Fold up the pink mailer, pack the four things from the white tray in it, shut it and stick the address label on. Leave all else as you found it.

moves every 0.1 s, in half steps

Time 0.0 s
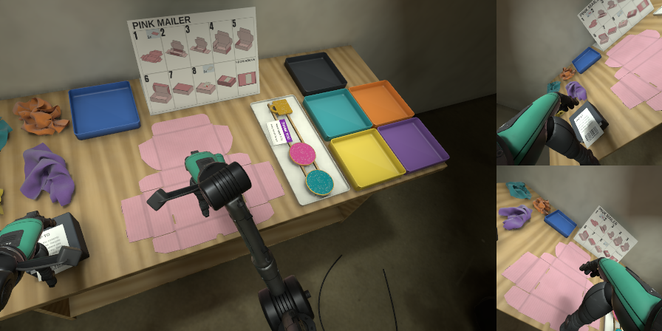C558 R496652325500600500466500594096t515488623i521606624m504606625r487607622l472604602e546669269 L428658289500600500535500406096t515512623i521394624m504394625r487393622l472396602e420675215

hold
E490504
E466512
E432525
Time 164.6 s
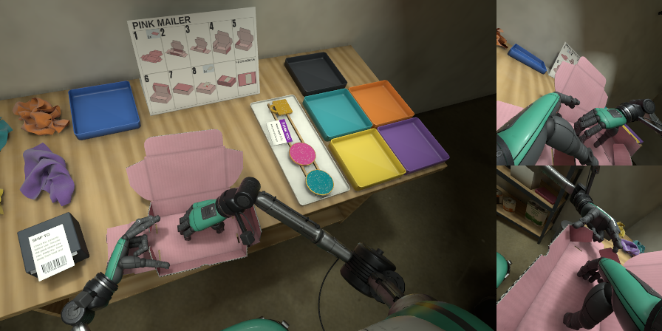C558 R500709319499600500402499478072t515502624i521588625m504591625r488591622l472593608e596672289 L474693307593512534532516407096t515512623i524395624m506393625r490460567l479461559e474687194

L497510525489500496500
L491506529487500495500
L491506531487500495500
L492508523491500497500
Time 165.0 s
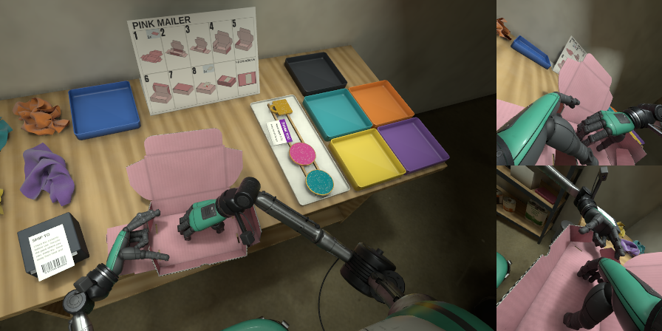C558 R500709319499600500402499478072t515502624i521588625m504591625r488591622l472593608e596672289 L473694312594512533532507406096t515512623i524395625m507393625r490460567l479461559e471687198

L495506513
hold
hold
Lm497500500
L500500500500500500500m496500501r500499499
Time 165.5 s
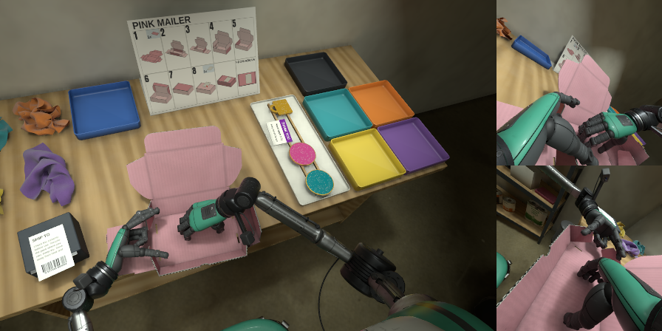C558 R500710319499600500402499478072t515502624i521588625m504591625r488591622l472593608e596672289 L472694313594512533532507406096t515512623i524395625m508393625r490460567l479461559e471686199

L497490497506500502500
L495486492511500504500m496501500
L493486485513500505500
L491492479512500502500m501500500
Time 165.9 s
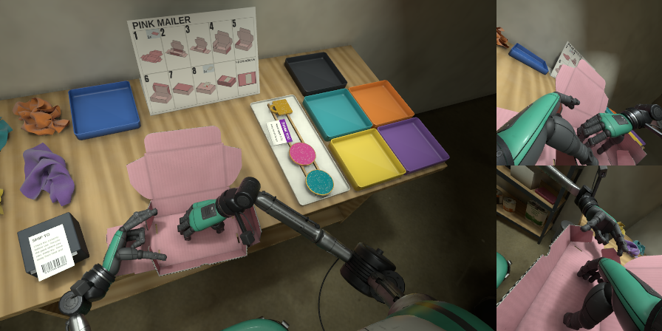C558 R500710319499600500402499478072t515502624i521588625m504591625r488591622l472593608e596672289 L471692311593513534532515407096t515512623i524395625m504394625r490459566l479461559e472687198

L491496478510500502500
L496500477508500503500m502500500
L502504477506502502500
L503510486504502501500
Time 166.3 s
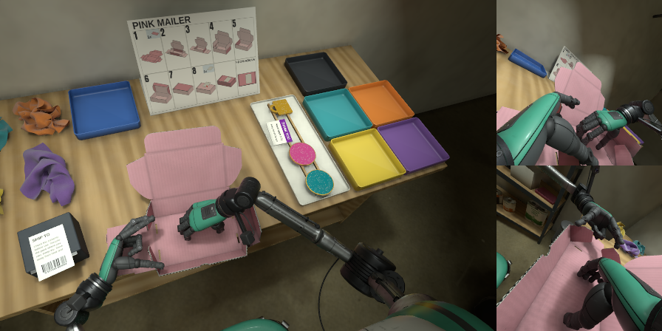C558 R500709319499600500402499478072t515502624i521588625m504591625r488591622l472593608e596672289 L471692306593513535532521407096t515512623i524395625m506394625r490459566l479461559e473687194

L499512504
L496512518503500499500
L493506525
L492502527502500501500
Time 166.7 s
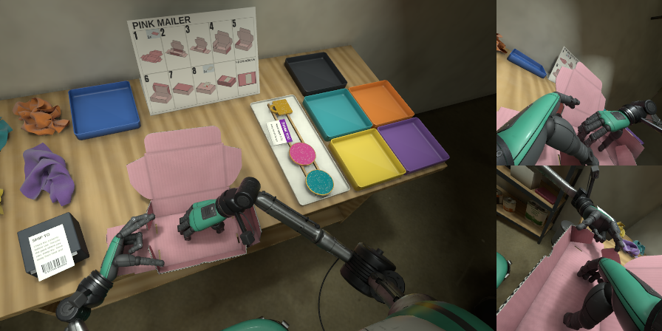C558 R500709319499600500402499478073t515502624i521588625m504591625r488591622l472593608e596672289 L470693309593512535531522408096t515512623i524395625m506394625r490459566l479461559e474687197

L492502527503500503500
L492506527
L494508528502500501500
L495510526498500499500
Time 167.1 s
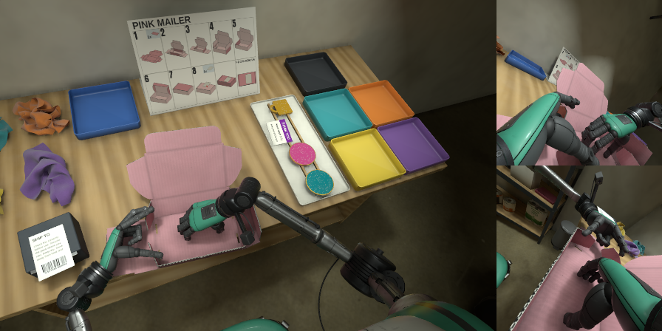C558 R500710319499600500402499478073t515502624i521588625m504591625r488591622l472593608e596672289 L469694314593512534531524408096t516512623i524395625m506394625r490459566l479461559e472687203

L495512519492498497500
L495512513491498497500
L497508508t498499500
Lt497499500
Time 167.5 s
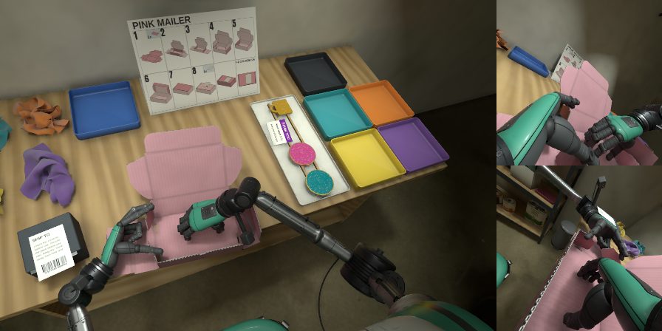C558 R500710319499600500402499478073t515502624i521588625m504591625r488591622l472593608e596672289 L468696316593512535532519407096t517512623i524395625m506394625r490459566l479461559e471687205

hold
Lt497500499
L500502500500502500500t498491501i500506501m500505500
L504504495500504500500t499485502i500512501m500511500
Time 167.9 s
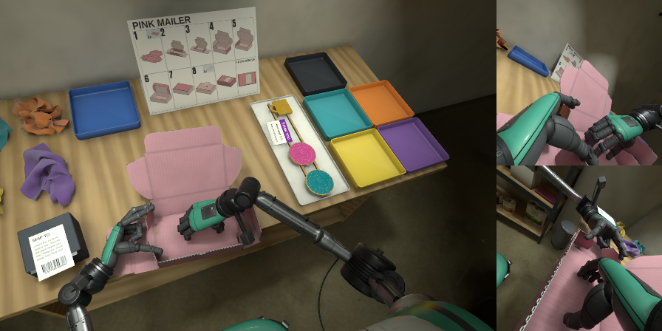C558 R500710319499600500402499478073t515502624i521588625m504591625r488591622l472593608e596672289 L468696316593512534531519407095t515508623i523400626m506396625r490459566l479461559e471687205

L505504491500504500500i500511500m500506500
L506506489498504499500m500497500
L503506491496504499500i500507499
L505508491492504497500t498499498i500511500
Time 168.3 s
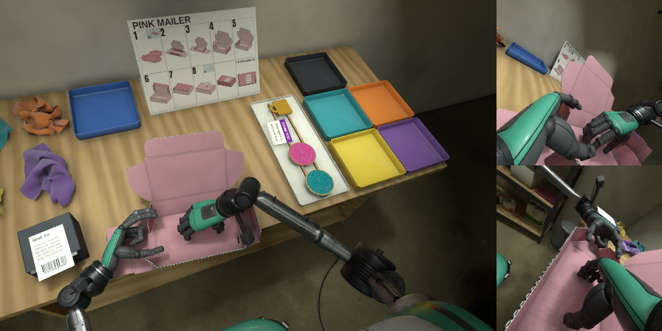C558 R500710319499600500402499478073t515502624i521588625m504591625r488591622l472593608e596672289 L469697313594512531529518406078t516496625i523412625m508395625r490459566l479461559e471687203

L505508491491504497500t499493499i500505500
L505510493487504495500t499491499i500505500
L501510496486502497500t500496500m498505501e487496489
L500510500t500488499i500510499m497513501r500500497l500500498
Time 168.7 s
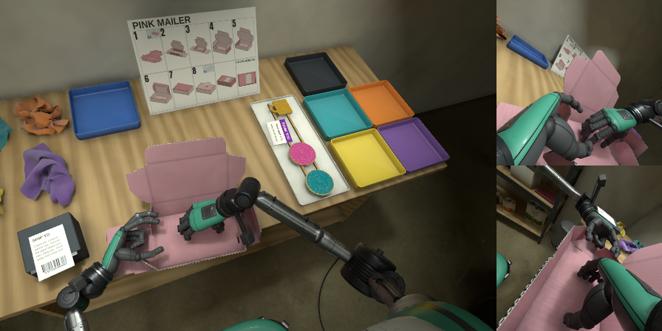C558 R500709319499600500402499478073t515502624i521588625m504591625r488591622l472593608e596671289 L470697312595513529527511404066t515488624i523419625m511397625r490459566l479461559e469686202

L499510502492500497500t501478497i499514498m496518500
Lt501476496i499512499m496517500r500500497l501500497
Lt501482496m496514499r500500497
Lt500499500i500498501l501499498
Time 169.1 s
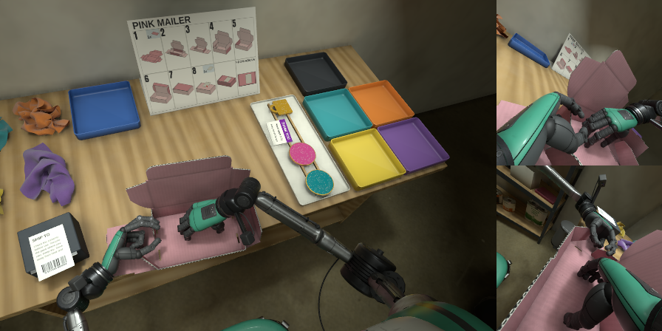C558 R500709319499600500402499478073t515502624i521588625m504591625r488591622l472593608e596671289 L470697312595513529527510404024t517463620i522432624m508418625r490460562l479461556e468686201

Lt499509502i501494500r500500497l500500498
L501506503496500499500t498513503i501493501l500500498
L503502503491496497500t499512502i501494500m498499500r500499497l500500498
L503500503483492494500t499509502i500496501m498498501l500499498
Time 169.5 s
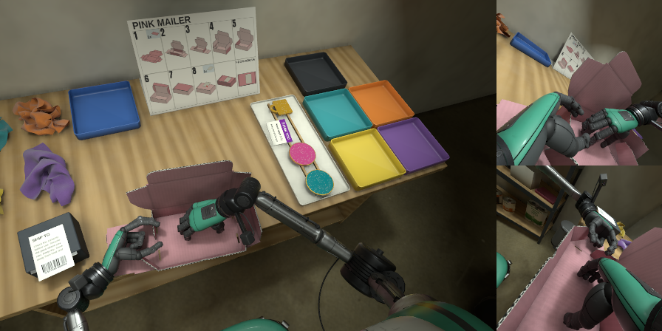C558 R500710319499600500402499478073t515502624i521588625m504591625r488591622l472593608e596671289 L470697312595512530529506405040t516477624i524424625m508420624r490459559l479460553e468686200

L502498505477490492500t499507501i500497500m499497501l500499499
L502498505477490492500t500505500i500498500r500499501l500500501
L502498505477490492500t500507500i500497500m498500500r500501504l500501504
L502500505477492492500m498501500r500501504
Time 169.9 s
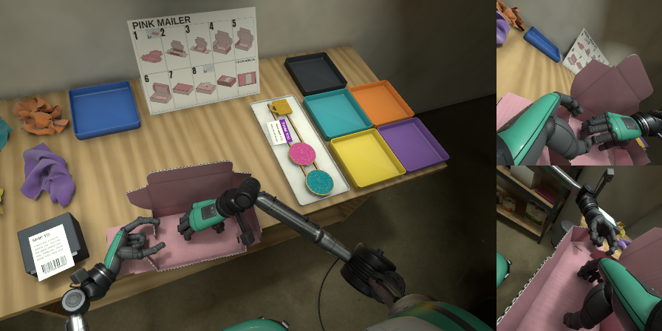C558 R500709319499600500402499478073t515502624i521588625m504591625r488591622l472593608e596671289 L471696312593512535536491407050t515485624i524420625m508419625r490459561l478460555e468685196

L501502503485494494500
Lm497500500r500500502l500500502
Lm497498501r500500502
Lm497498501r500500502l500500502
Lt499508500r500500502
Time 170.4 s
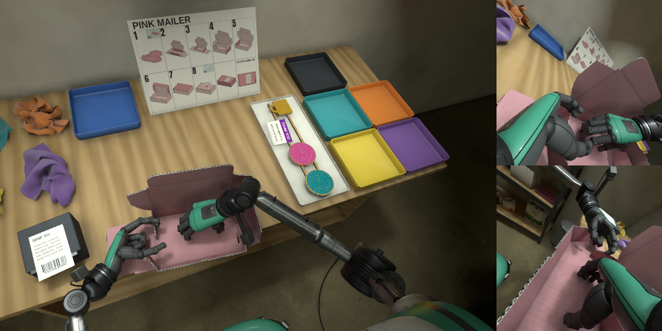C558 R500710319499600500402499478073t515502624i521588625m504591625r488591622l472593608e596671289 L471695312592512536537488408052t515487624i523420625m507420625r490460564l478461558e467685195

Lt498508501
Lt497514500
Lt497517498
Lt497518497
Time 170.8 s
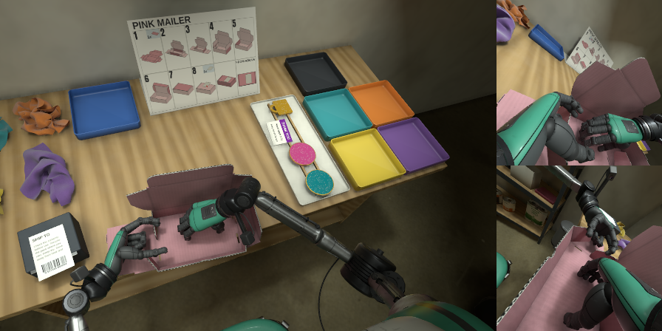C558 R500710319499600500402499478073t515502624i521588625m504591625r488591622l472593608e596671289 L471695312592512536537488408067t512502624i523420625m507420626r490460565l478461559e467685195

Lt498516496
Lt498514495
Lt498514493
Lt499510495
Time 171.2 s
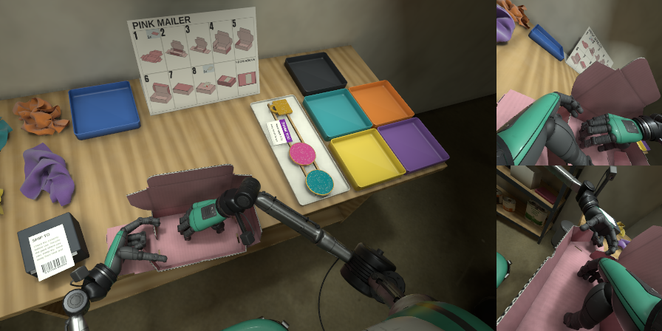C558 R500710319499600500402499478073t515502624i521588625m504591625r488591622l472593608e596671289 L471695312592512536537488408087t510522618i523420625m507420626r490460565l478461559e467685195

hold
hold
L499510502502500501500
L501512503509500503500
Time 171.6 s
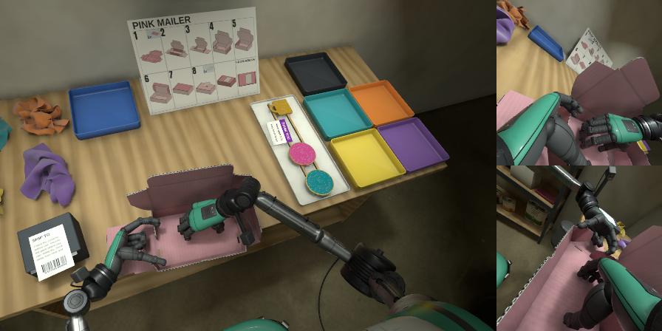C558 R500709319499600500402499478073t515502624i521588625m504591625r488591622l472593608e596671289 L471695312592513536538490408092t509527616i523420625m507420626r490460565l478461559e467685195

L501512503514500503500
L499512502514500503500m497498500
L499510502508500501500
hold
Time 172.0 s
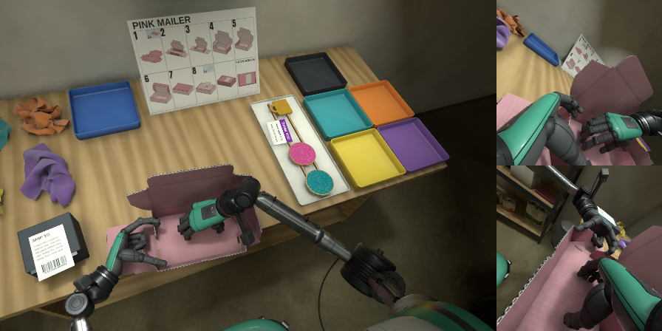C558 R500709319499600500402499478073t515502624i521588625m504591625r488591622l472593608e596671289 L471696312592511537538500407092t510527616i523420625m506420625r490460565l478461559e471686196

Lt499501499
Lt499502498
Lt500498501
Lt501493504
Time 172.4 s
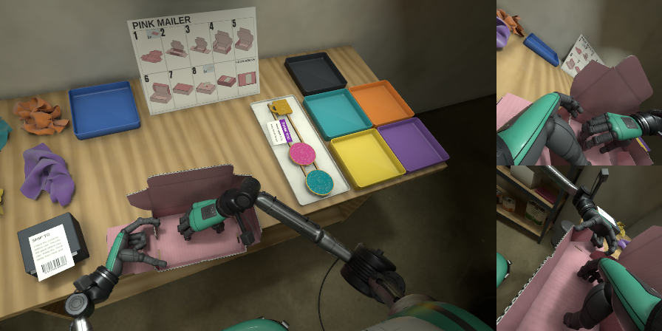C558 R500710319499600500402499478073t515502624i521588625m504591625r488591622l472593608e596671289 L471696312592511537538500407091t509527616i523420625m506420625r490460565l478461559e471686196

hold
hold
Lt499499500
Lt498501499
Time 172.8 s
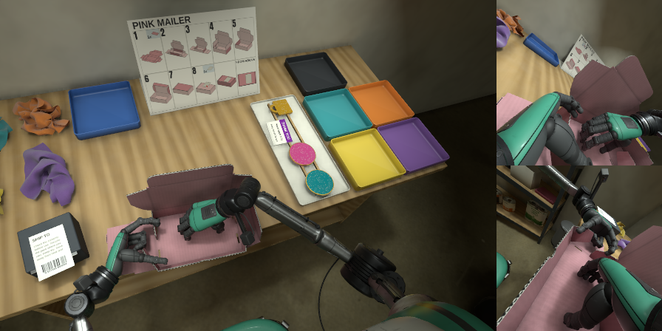C558 R500709319499600500402499478073t515502624i521588625m504591625r488591622l472593608e596671289 L471696312592511538538500407086t510522619i523420625m506420625r490460565l478461559e471686196

Lt498502499
Lm498497500
hold
Lt499502498
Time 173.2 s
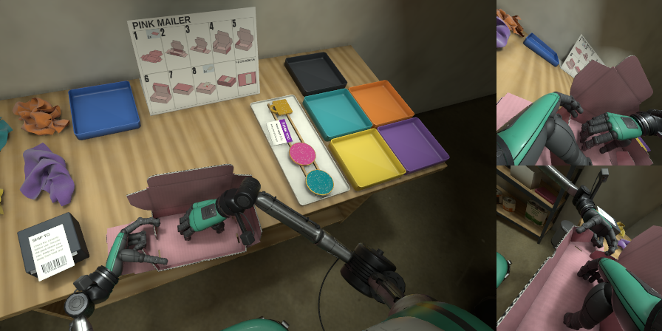C558 R500709319499600500402499478073t515502624i521588625m504591625r488591622l472593608e596671289 L471696312592511537538500407087t510522618i523420625m506420625r490460565l478461559e471686196

hold
hold
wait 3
Lt499498501
hold
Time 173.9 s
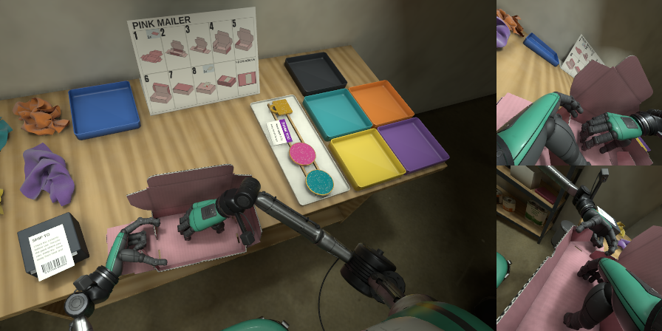C558 R500709319499600500402499478073t515502624i521588625m504591625r488591622l472593608e596671289 L471696312592511537538500407088t510523617i523420625m506420625r490460565l478461559e471686196

Lt499499501
Lt499501500
hold
hold
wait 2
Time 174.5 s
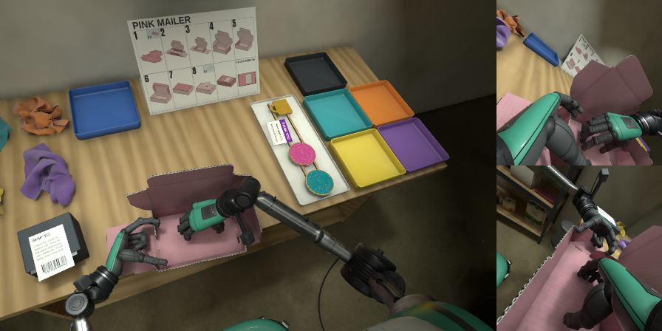C558 R500709319499600500402499478073t515502624i521588625m504591625r488591622l472593608e596671289 L471696312592511537538500407089t509524618i523420625m506420625r490460565l478461559e471686196

L500508504498496499500
L502506505498490499500
L502506505498486499500
L502506505497486497500
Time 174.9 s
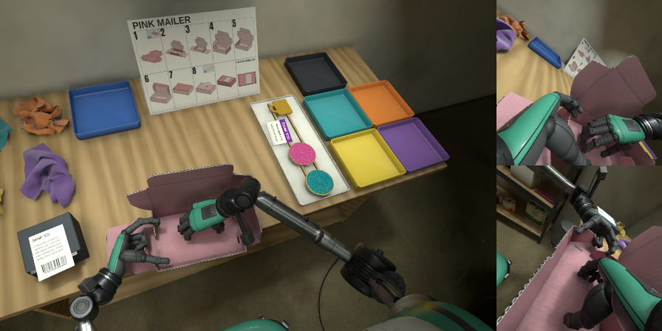C558 R500710319499600500402499478073t515502624i521588625m504591625r488591622l472593608e596671289 L472696313589512544544500410089t509524618i523420625m506420625r490460565l478461559e473687194

L502506505497486497500
L502506505498486499500
L502506507498486499500e507498486
L502506505499488497500
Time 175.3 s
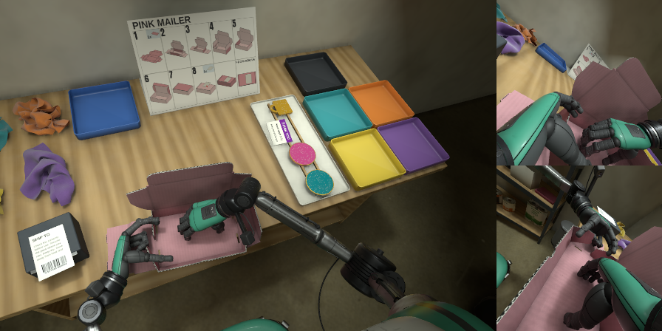C558 R500709319499600500402499478073t515502624i521589625m504591625r488591622l472593608e596671289 L472696314585512552552500415089t509524618i523420625m506420625r490459565l478461559e476687191

L502508505499492497500
hold
L501508503
hold
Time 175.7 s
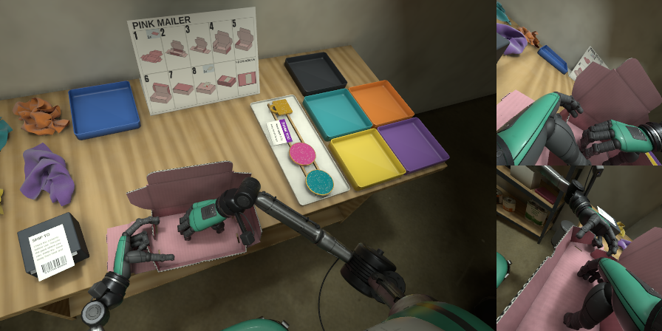C558 R500710319499600500402499478073t515502624i521588625m504591625r488591622l472593608e596671289 L472696314584511554554500416089t509524618i523420625m506420625r490459566l478461559e477687190

L499508502494500498500e489498494
L499504502485500494500
L499502504477500492500
L497502503481508493500
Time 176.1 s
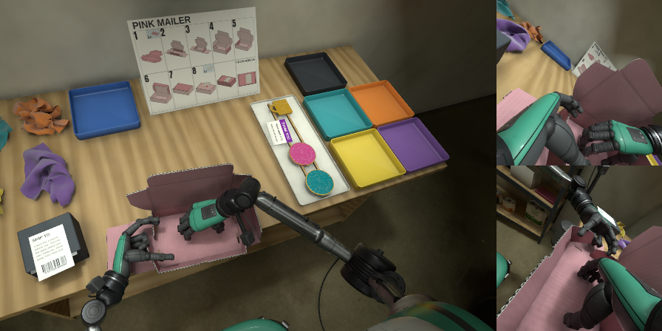C558 R500709319499600500402499478073t515502624i521588625m504591625r488591622l472593608e596671289 L472695314584514552554491416089t509524618i523420625m506420625r490459565l478461559e473686189

L493504502491518497500
L491508501496524499500
L489508502496526499500
L490508503496526499500
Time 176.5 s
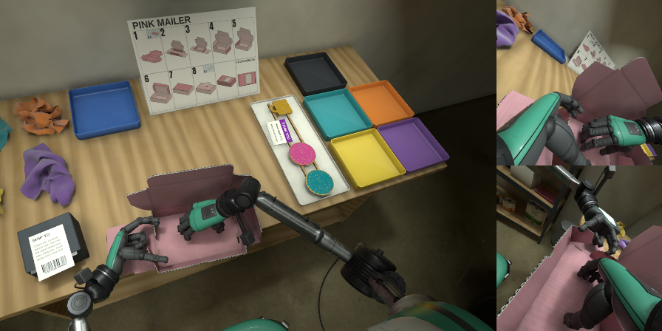C558 R500709319499600500402499478073t515502624i521589625m504591625r488591622l472593608e596671289 L471695313591514538539490409088t509524618i523420625m506420625r490460565l478461559e466685193

L491508501498524499500
L494510500508516501500
L497512501515508499500
L501510503511502498500
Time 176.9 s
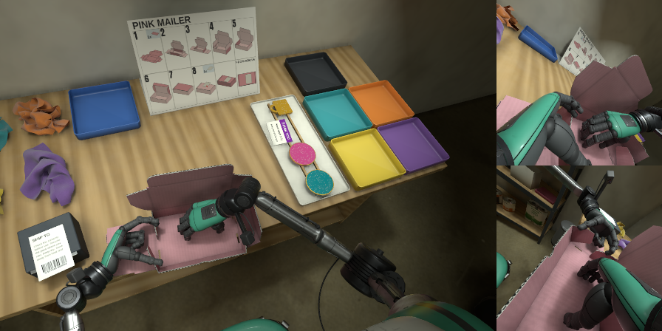C558 R500710319499600500402499478073t515502624i521588625m504591625r488591622l472593608e596671289 L470696312595512530531497405089t510524618i523420625m506420625r490460565l478461559e464684197

hold
Lt497500500
hold
L499508504t496501499
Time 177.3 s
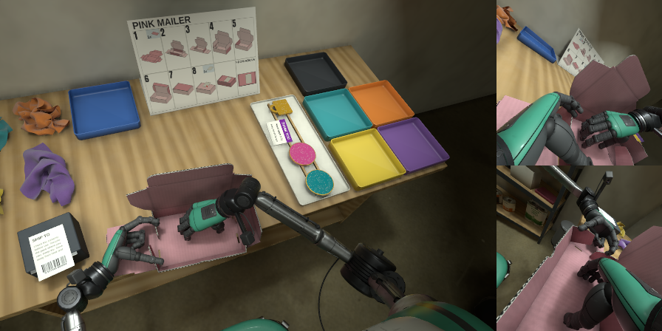C558 R500710319499600500402499478073t515502624i521588625m504591625r488591622l472593608e596671289 L470696312595512530531498405087t511522619i523420625m506419625r490460565l478461559e465685198

Lt496504497
Lt499491503
Lt501483506
hold
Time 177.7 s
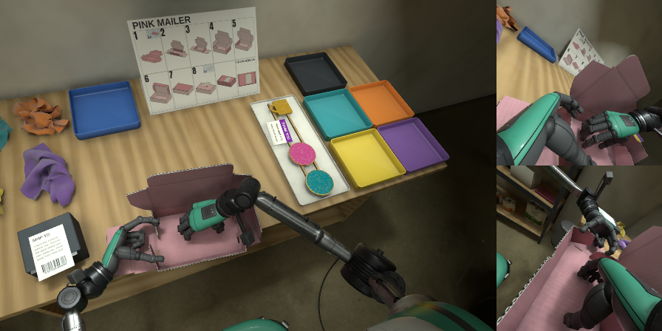C558 R500710319499600500402499478073t515502624i521589625m504591625r488591622l472593608e596671289 L470696312595512530531498405078t512512622i523420625m506420625r490460565l478461559e465685198

Lt498496501m498497500
Lt497504499m498496501
Lm498494501
Lt497501499m498492501
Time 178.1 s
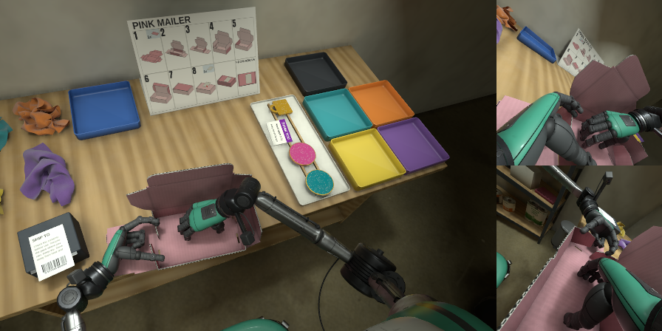C558 R500710319499600500402499478073t515502624i521589625m504591625r488591622l472593608e596671289 L470696312595512530531498405079t511514622i523420625m506419626r490460565l478461559e465685198

hold
hold
hold
Lt498496501
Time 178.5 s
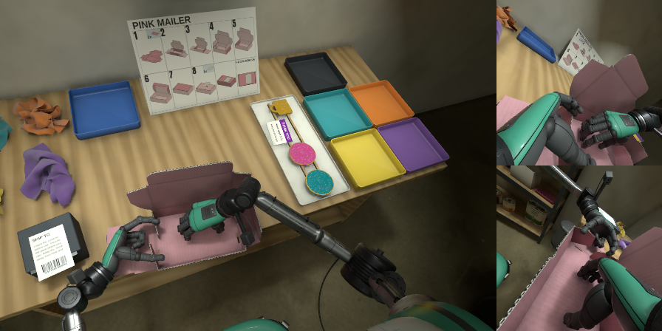C558 R500710319499600500402499478073t515502624i521589625m504591625r488591622l472593608e596671289 L470696312595512530531498405079t511512622i523420625m506417626r490460565l478461559e465685198

Lt501483503
hold
Lt500491501
Lt499502499m498494500
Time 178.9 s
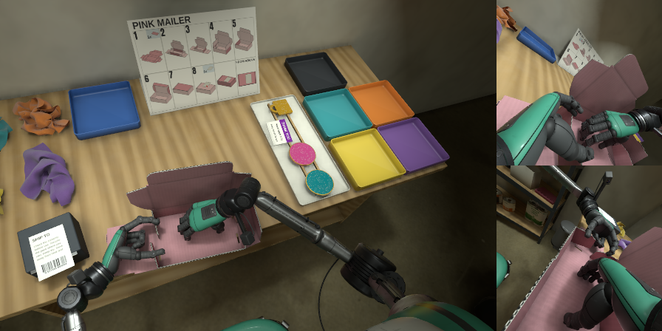C558 R500710319499600500402499478073t515502624i521589625m504591625r488591622l472593608e596671289 L470696312595512530531498405065t512498625i523420625m506416626r490460565l478461559e465685198

L497508503498500499500t498505499m498492500
Lt499503499m498490500
Lt499500499m497490500
hold
